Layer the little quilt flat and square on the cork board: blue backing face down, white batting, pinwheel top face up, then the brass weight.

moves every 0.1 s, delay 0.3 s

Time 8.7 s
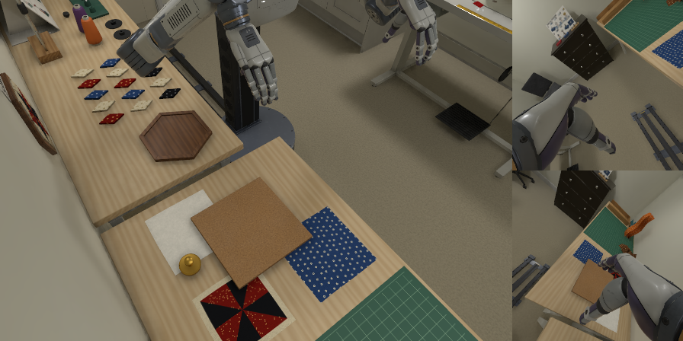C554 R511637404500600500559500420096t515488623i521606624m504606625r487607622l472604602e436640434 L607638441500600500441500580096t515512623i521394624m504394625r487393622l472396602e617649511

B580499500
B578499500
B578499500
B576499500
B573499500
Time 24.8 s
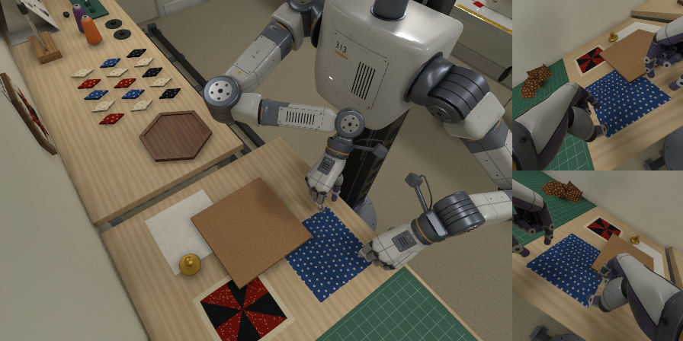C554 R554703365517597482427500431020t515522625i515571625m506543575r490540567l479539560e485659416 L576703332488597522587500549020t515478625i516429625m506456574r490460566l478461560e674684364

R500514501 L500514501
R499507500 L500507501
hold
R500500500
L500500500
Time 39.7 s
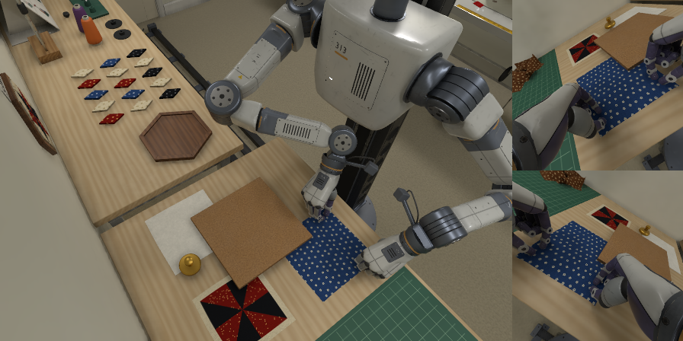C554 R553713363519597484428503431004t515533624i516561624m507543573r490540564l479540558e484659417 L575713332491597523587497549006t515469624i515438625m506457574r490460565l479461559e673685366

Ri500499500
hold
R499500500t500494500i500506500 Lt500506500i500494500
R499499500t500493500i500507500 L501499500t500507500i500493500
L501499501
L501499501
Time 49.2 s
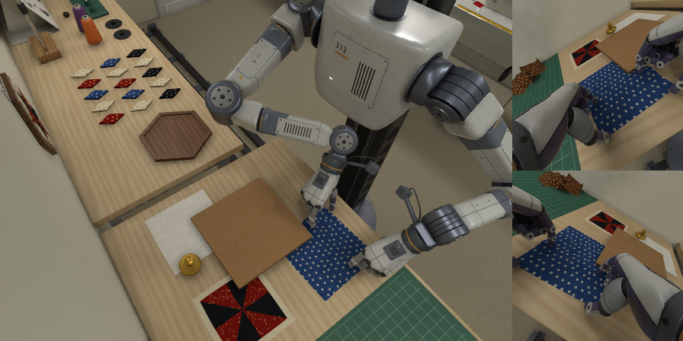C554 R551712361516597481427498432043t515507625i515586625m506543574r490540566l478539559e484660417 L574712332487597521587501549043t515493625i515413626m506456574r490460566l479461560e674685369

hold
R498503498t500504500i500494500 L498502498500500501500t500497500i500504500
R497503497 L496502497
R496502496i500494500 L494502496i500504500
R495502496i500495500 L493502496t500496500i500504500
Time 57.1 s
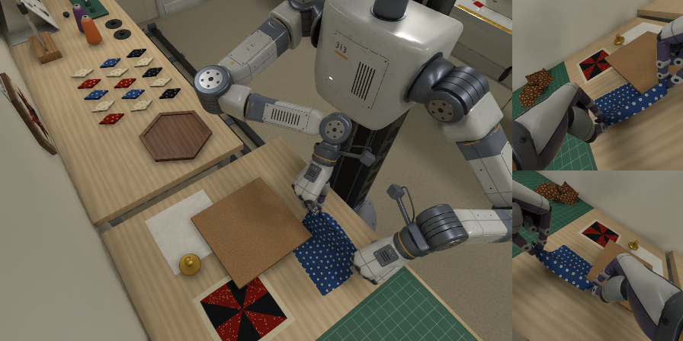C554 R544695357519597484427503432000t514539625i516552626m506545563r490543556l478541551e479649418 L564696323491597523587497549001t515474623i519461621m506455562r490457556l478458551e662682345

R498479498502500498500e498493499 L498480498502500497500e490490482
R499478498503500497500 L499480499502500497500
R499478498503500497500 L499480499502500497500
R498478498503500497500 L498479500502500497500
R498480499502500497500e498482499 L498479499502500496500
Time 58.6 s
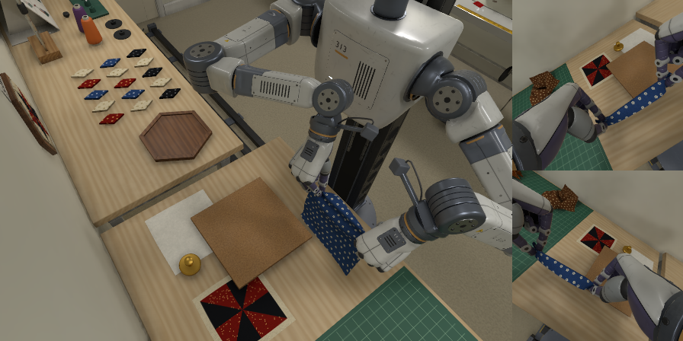C554 R542669355530595495428519433000t514540625i516552626m506545563r490543556l478541551e475630419 L562670323504595531586481548001t515474623i519461621m506455562r490457556l478458551e650665323

hold
hold
hold
hold
hold
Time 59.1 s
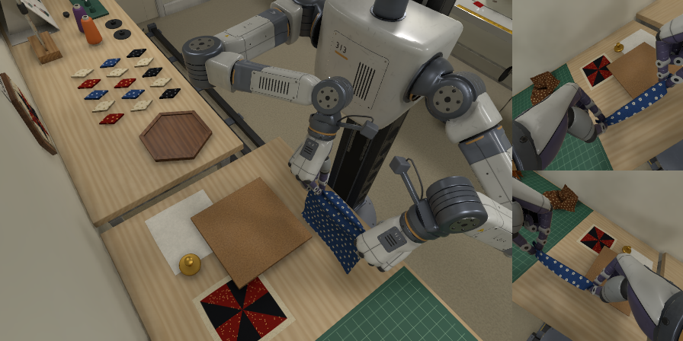C554 R542668355531595495428519433000t514540625i516552626m506545563r490543556l478541551e475628419 L562669323504595531585480548001t515474623i519461621m506455562r490457556l478458551e650664323

hold
hold
hold
hold
hold
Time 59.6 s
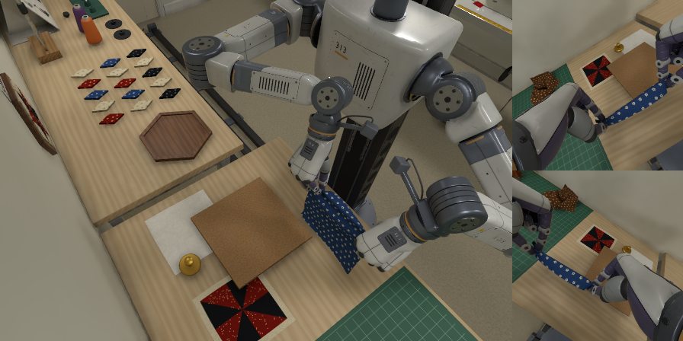C554 R542668355531595495428520433000t514540625i516552626m506545563r490543556l478541551e475628419 L562669322504595531585481548001t515474623i519461621m506455562r490457556l478458551e650664323

R498500504501500499500 L498500505500500499500
R495500509 L496500510501500498500
R491500514502500498500 L492500515501500497500
R489500518502500498500 L489500518502500497500
R488501520503500497500 L488500520502500497500e484496492
R488501520503500497500 L488501520502500497500e487492491
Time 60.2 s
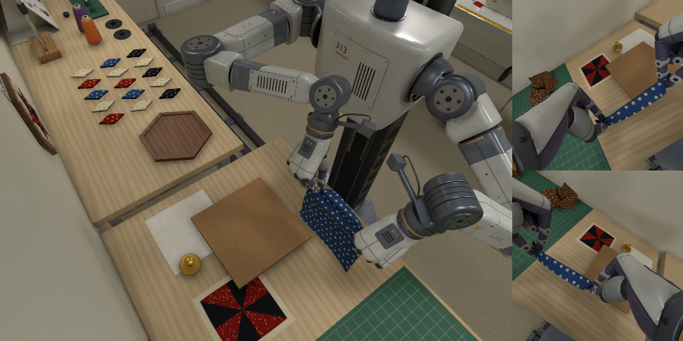C554 R540668358532595496429521433000t514540625i516552626m506545563r490543556l478541551e473629421 L561669326506595532585478548001t515474623i519461621m506455562r490457556l478458551e647664321

R487501520 L488500520501500497500
R487501519502500498500 L488500520501500498500e483496492
R487501519502500498500 L487501520502500498500e483495492
R486501519502500498500 L486502519502500498500
R485501520502499498500 L485502519502500498500e477498493
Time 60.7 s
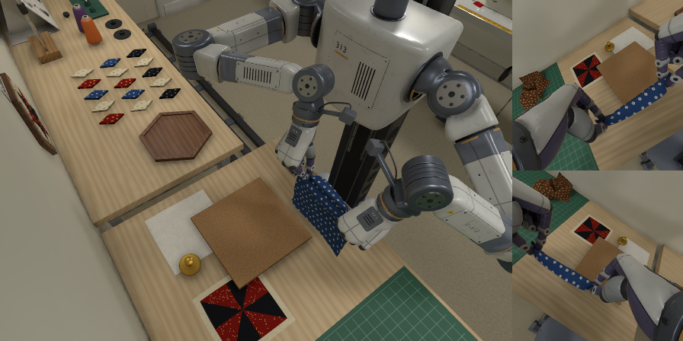C554 R534668368536593499430527434000t514540625i516552626m506545563r490543556l478541551e466630431 L555669336511593534584473548001t515474623i519461621m506455562r490457556l478458551e639662317

R484501520502499498500 L484501519501500498500e476495492
R483501521502500498500 L482501521501500498500e475491492
R482502521502500498500 L481501522501501498500e472493493
R482502520502500498500 L481502520502500498500
R483503518 L482503517e474497496
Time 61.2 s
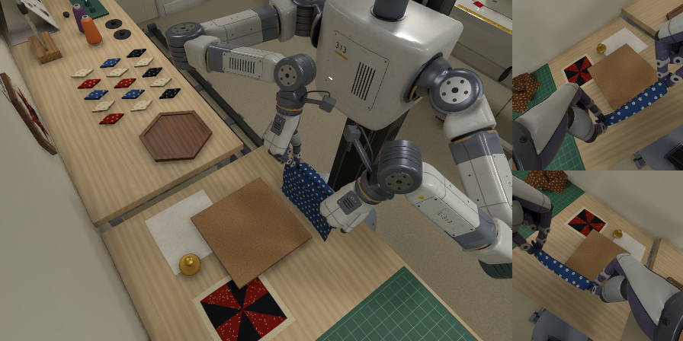C554 R526669379539592503431531435000t514540625i516552626m506545563r490543556l478541551e460632443 L546670347515592537582468547001t515474623i519461621m506455562r490457556l478458551e628660314

R486503513501500499500 L485504512501500499500e482495497
R488504508 L488504507
R487505501501500500500 L488507500
R483508495 L485509494
R480510490 L481510489
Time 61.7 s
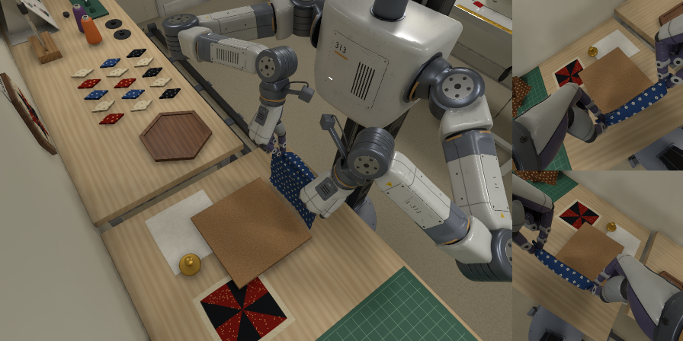C554 R519670386541591504432534435000t514540625i516552626m506545563r490543556l478541551e456634455 L539672353517591538582466546001t515474623i519461621m506455562r490457556l478458551e617658312

R478511488 L479510488
R479511488t502516494i503485494 L480511488
R481510488t502515495i503486495 L482511489
R483510487i502486495 L483510489t501491498i501505498
R483510487 L483510488t501493499i501503499
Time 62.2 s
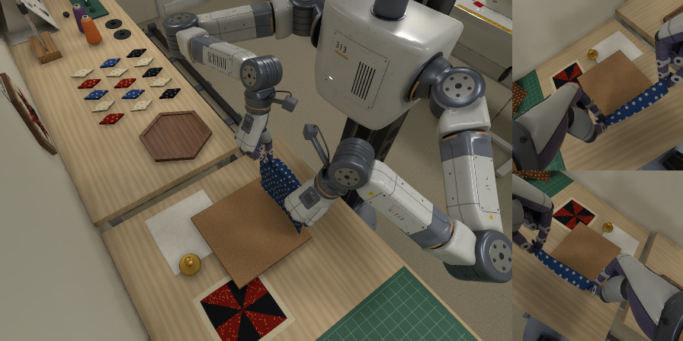C554 R509675381541591505432535436000t515540625i518552626m506545563r490543556l478541551e455637459 L530677348517591538582466546001t515474623i519461621m506455562r490457556l478458551e612661313

R482510487 L483511488
R483510488 L484511489i500504498e492500500
R484510489 L485510490i499503498
R487509491 L487508490
R490507493 L490506492
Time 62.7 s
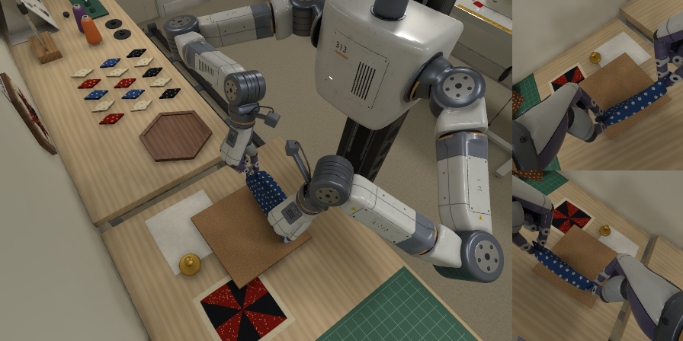C554 R501679375541591505432535436000t514540625i516552626m506545563r490543556l478541551e456640460 L522682343517591538582466546001t514474624i521460621m506455562r490457556l478458551e608662314

R494505495 L493505495i499504498
R497502497
hold
hold
hold
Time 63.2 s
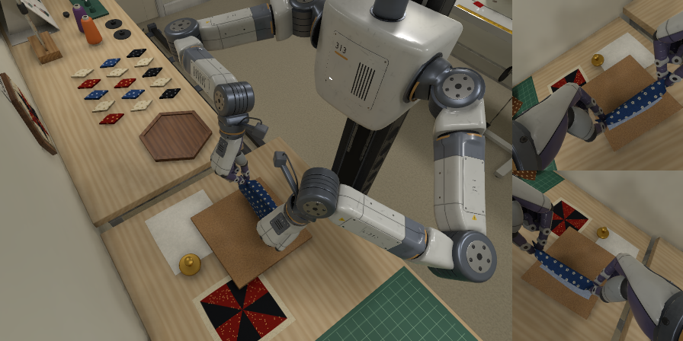C554 R497683372541591505432534436000t514540625i516552626m506545563r490543556l478541551e456641460 L518685340517591538582466546001t514473624i520460622m506455562r490457556l478458551e605663314

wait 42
R502497502 L502497501
R504494504 L504494503
R507490506 L507490505500499500500
R510489507500499500500 L510488508
R511489508 L512488509
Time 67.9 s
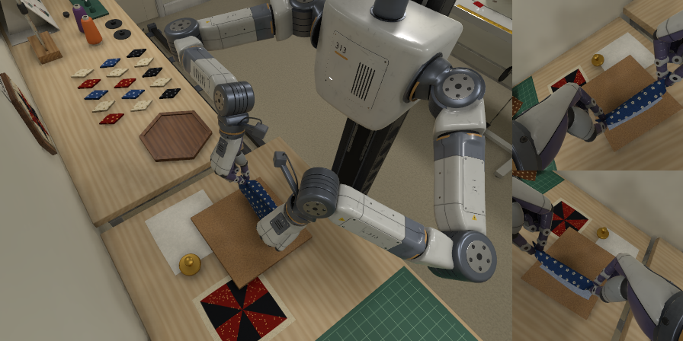C554 R498681373541591505432534436000t514540625i516552626m506545563r490543556l478541551e456641460 L518684340517591538582466546001t514473624i520460622m506455562r490457556l478458551e606662314

R512491509 L512490510
R513493510 L513493510
R514495511500499500500 L515496511500499499500
R515497512 L518497513
R517498514 L519497515
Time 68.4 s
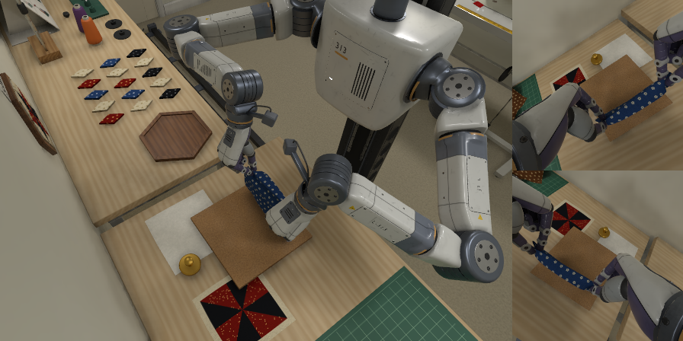C554 R503677377541591505432534435000t514540625i516552626m506545563r490543556l478541551e455639460 L524679345516591538582466547001t514473624i520460622m506455562r490457556l478458551e608661313

R517498514500499500500 L519497515
R516498513 L517498513500499500500
R512499510 L513498510
R508500506 L507500506
R500503500501499499500 L499503500
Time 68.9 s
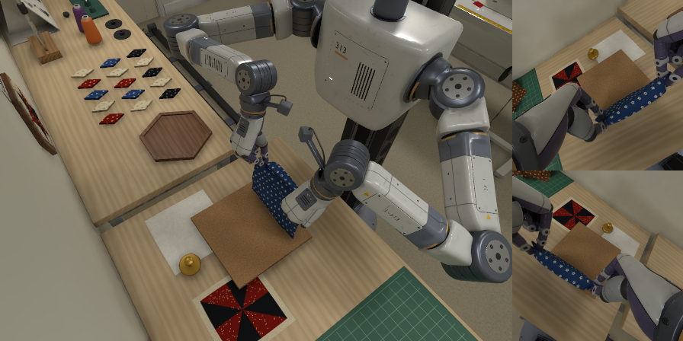C554 R511675383541591505433534434000t514540625i516552626m506545563r490543556l478541551e455638461 L532677351516591538581466548001t514473624i520460622m506455562r490457556l478458551e613661312

R493506495 L493506496501499500500
R487509491 L488509492
R486510490 L486511489
R486510490 L486511489
R487510490 L487510490
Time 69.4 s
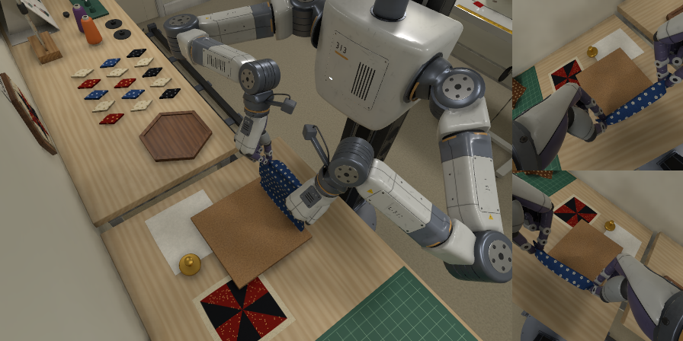C554 R510677383541591506434535434000t514540625i516552626m506545563r490543556l478541551e455639461 L532679351515591539580465549001t514473624i520460622m506455562r490457556l478458551e613662313

R487509491 L488509492
R489508492 L489508493
R492506494 L491506494
R495504495 L494504495
R498502497
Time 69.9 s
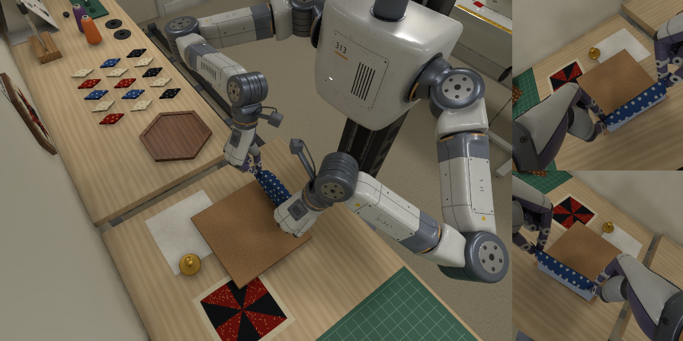C554 R504682378541591507434535434000t514540625i516552626m506545563r490543556l478541551e455641462 L526684347516591539580465549001t514473624i520460622m506455562r490457556l478458551e611664314

hold
R500500500 L500500500
hold
hold
hold
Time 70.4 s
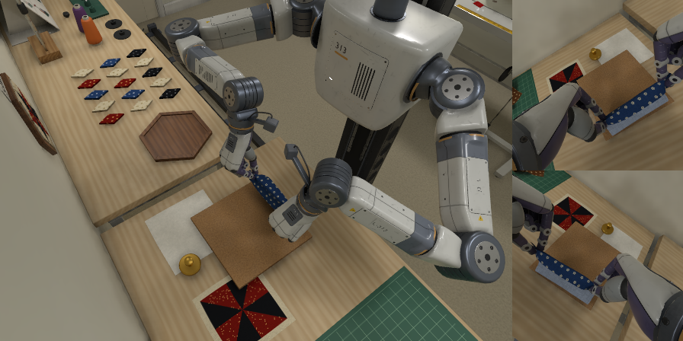C554 R503683377541591506434535434000t514540625i516552626m506545563r490543556l478541551e456642461 L524685345515591539580466549001t514473624i520460622m506455562r490457556l478458551e610664314

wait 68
R502497503 L503497502
R506494505 L506494504
R510492509 L510491507
R514491510 L513490509
R515492511 L515491510500501500500
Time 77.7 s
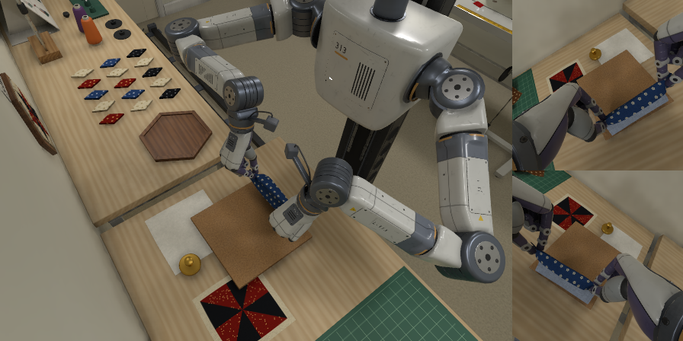C554 R503682378541591506434535434000t514540625i517552626m506545563r490543556l478541551e455641462 L525684346515591539580466549001t514473624i520460622m506455562r490457556l478458551e610664314

R516493510 L516493511
R517495511 L517496511
R517496512 L517497512
R517498512500500500500 L517498513
R517498512 L517499514
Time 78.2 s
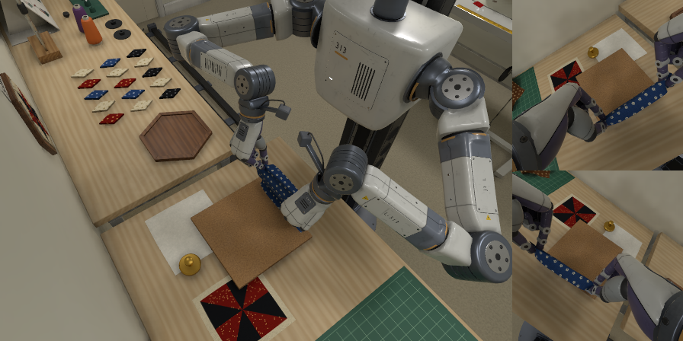C554 R512678383541591506434534434000t514540625i517552626m506545563r490543556l478541551e455640461 L533680352515591539581466549001t514473624i520460622m506455562r490457556l478458551e614662313

R516499511 L515500512
R514499510 L514500510
R511500508 L510500507
R508500506 L507500505
R504500503 L504500503
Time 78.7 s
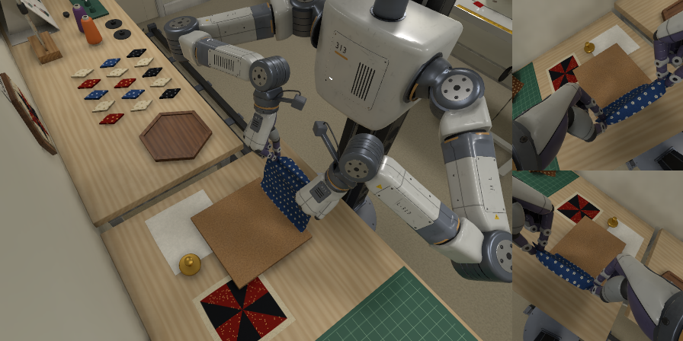C554 R519677389541591506434534434000t514540625i517552626m506545563r490543556l478541551e456640459 L541680357515591539581466549001t514473624i520460622m506455562r490457556l478458551e619662313

hold
hold
hold
hold
hold
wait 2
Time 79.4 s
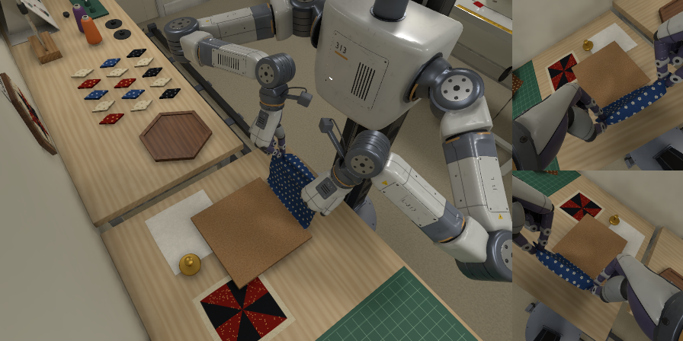C554 R521677390541591506434534434000t514540625i517552626m506545563r490543556l478541551e456640458 L542680358515591539580466548001t514473624i520460622m506455562r490457556l478458551e620662313

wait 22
R503501503500501500500 L503500502
R507502505 L505501504500501500500
R509503507500502500500 L506501505500502500500
R507504506500502500500 L505502504500503500500
R501506502500502500500 L500504500
R495507497 L495506496
R490506493 L491506492
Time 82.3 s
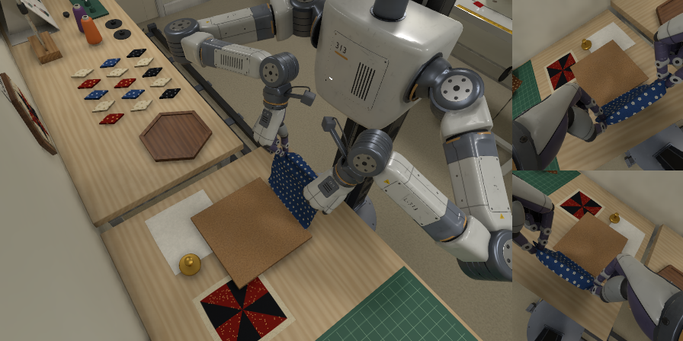C554 R524678392541591505432534435000t514540625i517552626m506545563r490543556l478541551e456640458 L544680360516591538582466547001t514473624i520460622m506455562r490457556l478458551e622662313

R488503492 L489504491
R487501492 L488501491
R487500492 L488500492
R488500491 L488499491
R489500491 L488500491
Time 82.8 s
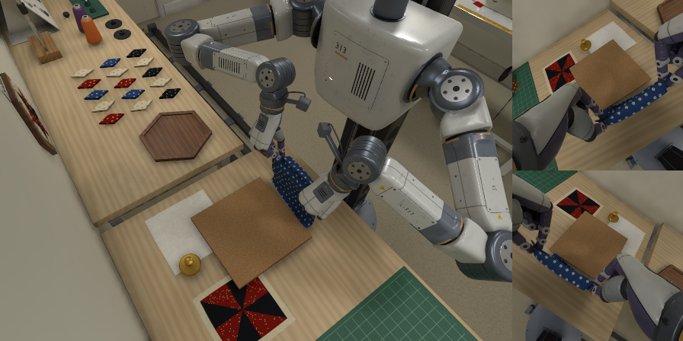C554 R519681389541591505432535436000t514540625i517552626m506545563r490543556l478541551e456641459 L540682357517591538582465546001t514473624i520460622m506455562r490457556l478458551e620663314

R489500491 L489500491
R488500491500499500500 L489500492500499500500
R488500491 L489499492
R488501491 L488500491
R488501492 L489501491
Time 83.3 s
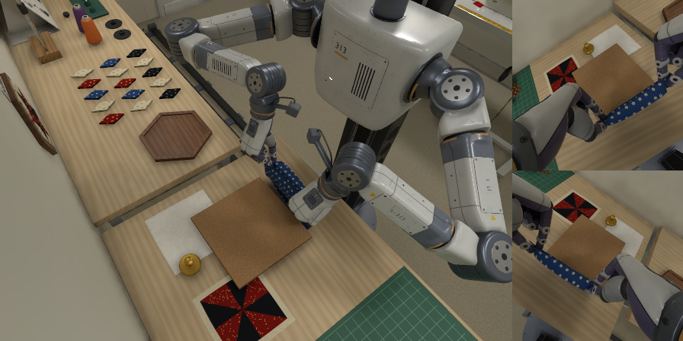C554 R514681385542591505432535435000t514540625i517552626m506545563r490543556l478541551e456641461 L534682353517591538582465546001t514473624i520460622m506455562r490457556l478458551e616663313

R488502492 L489502492499499500500
R488503492500499501500 L490503493
R489506492 L490506493
R489507492 L490507493
R490507493 L490507493
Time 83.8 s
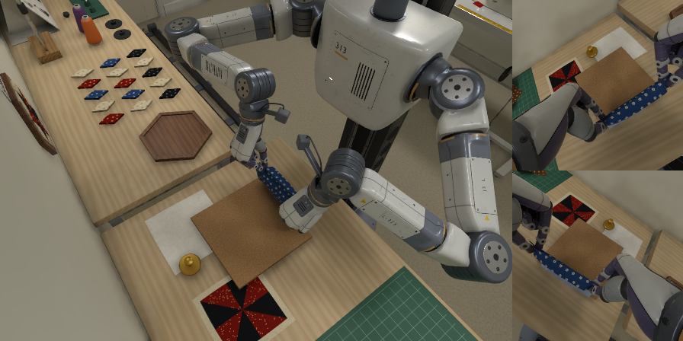C554 R507682381541591506433534434000t514540625i517552626m506545563r490543556l478541551e456641461 L528683348516591538581466548001t514473624i520460622m506455562r490457556l478458551e612663314

R490507493 L490507493
R490508494 L490508493
R490509494 L491508493
R491508494 L491508493
R491508493 L492507493
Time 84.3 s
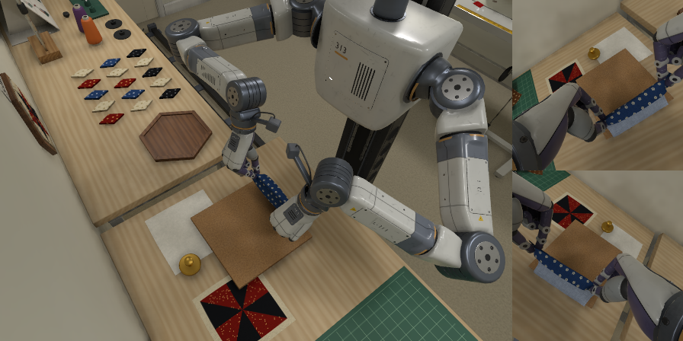C554 R503685377541591506433534434000t514540625i517552626m506545563r490543556l478541551e456643462 L524686345516591538581466548001t514473624i520460622m506455562r490457556l478458551e610665314

R492507494 L493507494
R494506495 L494506496
R496504497 L496505497
L498502498
hold
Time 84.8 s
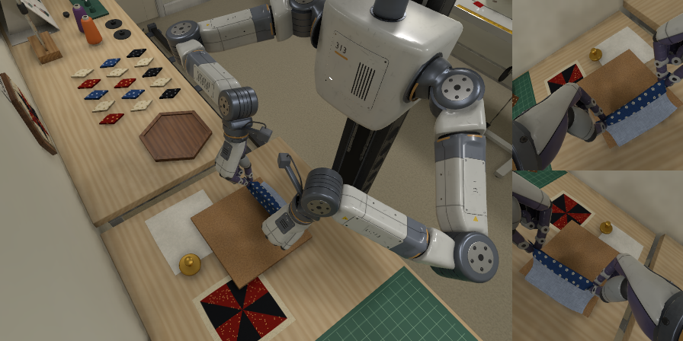C554 R499689374541591506433534434000t514540625i517552626m506545563r490543556l478541551e456645461 L520690342516591538581466548001t514473624i520460622m506455562r490457556l478458551e608666315

hold
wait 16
R498501499499500500500 L497501499
R496502497499501500500 L495502497500501501500
R494503496499502501500 L491504494499501502500
R493504495498502502500 L490505492499502503500
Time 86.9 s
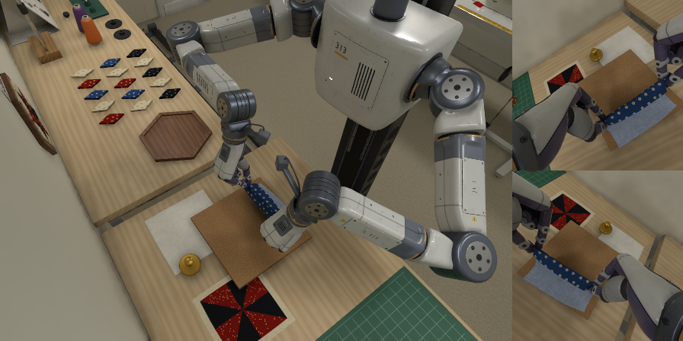C554 R498689374541591505433534434000t514540625i517552626m506545563r490543556l478541551e456645462 L519690342516591538581466548001t514473624i520460622m506455562r490457556l478458551e608666315

R492505494498502503500 L489506492498502503500
R492507494497502503500 L490506492498502503500
R492507493497502503500 L489506493498501503500
R492508494497501503500 L490507492498501504500
R492508494498501503500 L490508493498501504500
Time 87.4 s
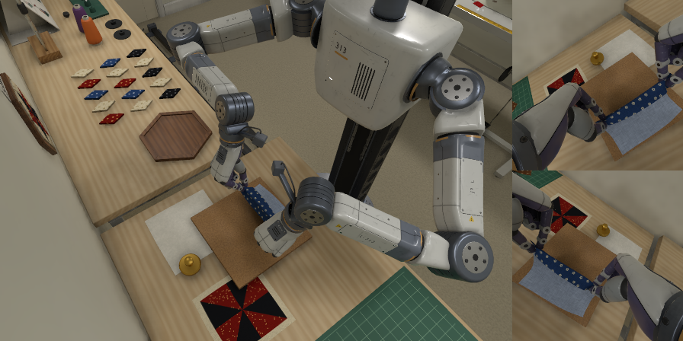C554 R495691372538592502430530435000t514540625i517552626m506545563r490543556l478541551e456646461 L515692339514592536583469546001t514473624i520460622m506455562r490457556l478458551e606667316

R493509494497501503500 L491508492498502504500
R494509494497501503500 L492508493498501504500
R494508496497501503500 L493508494498501504500
R495506497498501502500 L495507496
R497505498498501502500 L497504497499500502500
